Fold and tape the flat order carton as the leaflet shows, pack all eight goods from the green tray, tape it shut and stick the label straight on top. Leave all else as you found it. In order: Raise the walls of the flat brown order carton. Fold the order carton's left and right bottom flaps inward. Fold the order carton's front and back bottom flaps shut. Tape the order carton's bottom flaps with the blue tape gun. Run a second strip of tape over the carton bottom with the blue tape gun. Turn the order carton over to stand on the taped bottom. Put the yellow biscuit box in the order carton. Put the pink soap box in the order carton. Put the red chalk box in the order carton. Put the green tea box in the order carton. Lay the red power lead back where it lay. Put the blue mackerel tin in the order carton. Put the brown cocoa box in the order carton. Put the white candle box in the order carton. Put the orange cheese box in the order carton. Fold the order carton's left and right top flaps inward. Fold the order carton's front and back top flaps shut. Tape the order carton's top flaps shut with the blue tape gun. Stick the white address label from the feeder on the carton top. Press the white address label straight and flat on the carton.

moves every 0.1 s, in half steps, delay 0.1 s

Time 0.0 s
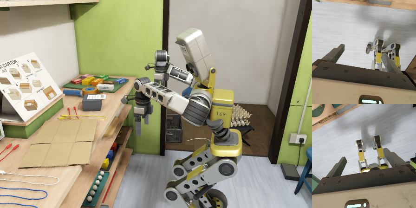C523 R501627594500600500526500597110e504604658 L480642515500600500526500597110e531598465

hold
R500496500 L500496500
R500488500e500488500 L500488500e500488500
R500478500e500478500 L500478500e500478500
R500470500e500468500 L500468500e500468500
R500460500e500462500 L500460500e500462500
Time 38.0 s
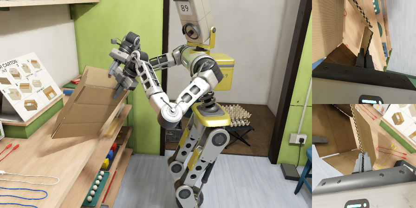C523 R436590566449576461427485566003e470600637 L447605523449586505562541433003e508603475

R513488494490524481500e491466492 L501482482493522480500e495450485
R513490494491522483500e494470494 L500486484492520482500e494456490
R506494497494514490500 L501492491494512490500
L500500496498504496500
hold
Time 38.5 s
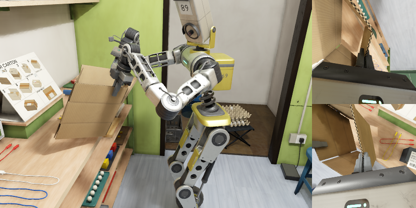C523 R438589564453581465436496577003e469594635 L447602520461592508556530423003e507594472

R499498502497502501500
hold
hold
R503498499495512493500e496488502 L501498491495510493500e500482493
R508498498494522487500e495476501 L501494482492520486500e499464490
R509498496493526484500e496472500 L500492479491522483500e497460494
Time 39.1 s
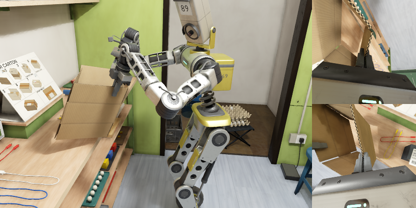C523 R438589564454582466441500581003e469593635 L447601519465593509552527419003e507593472

R511500497493526484500e496474500 L499494481491522483500e495462497
R510502499493524484500e496476502 L497496485491520483500e494462499
R510502499494524487500e496476502 L495498485490520485500e494464503
R510502499494524487500e498476503 L495498485492522486500e491466504
R510504499494524487500e497478505 L496500486492520486500e494468506
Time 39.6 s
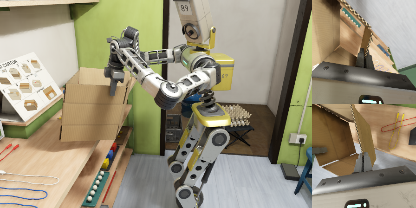C523 R441590562460587471461513591003e468587635 L446600515481598509536516408003e506583471

R507506500493524489500e498480508 L495500488491520488500e492468507
R506508501494522490500e498480508 L494500490491520488500e491470508
R508508502494522490500e499480509 L496500491491518488500e492470509
R508508502494520490500e498480511 L499502490492518491500e494472506
R508508502495520493500e500478512 L499502490492516491500e496474507
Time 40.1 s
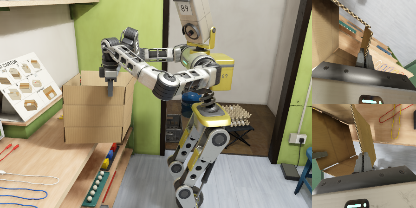C523 R444592562465590473483522596003e467581638 L445600513495600506517507402003e503573473

R508510502495518493500e500480512 L498504492491516492500e496476507
R505508503495518493500e499482509 L500502493492514493500
R505506503496516495500 L500502493492514493500e496482507
R507506504498516496500e500490504 L500504493493514496500
R505506503498516496500 L502502492495512497500
